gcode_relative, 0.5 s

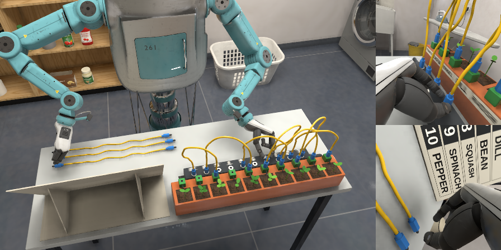R 391 -450 54, 3 -57 -82, 100 1 3, 12, tips 15 27 124, 16 66 125, 6 43 74. L 540 312 52, 81 -11 -57, -15 -99 -2, 5, tips 15 -35 124, 15 -64 126, 6 -45 63. Base. Camera 1202 -108 987, -68 13 -72, 20 98 -1

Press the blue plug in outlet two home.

T1 G91 G1 X0.0 Y0.0 Z0.0 A0.0 B0.0 C0.0 S12.2
T2 G91 G1 X-23.1 Y36.7 Z4.4 A0.0 B0.0 C0.0 S11.6
T2 M100 (thumb) -0.3 2.6 0.0
T2 M100 (index) 0.4 0.3 -0.6
T2 M100 (middle) 0.0 0.0 5.9
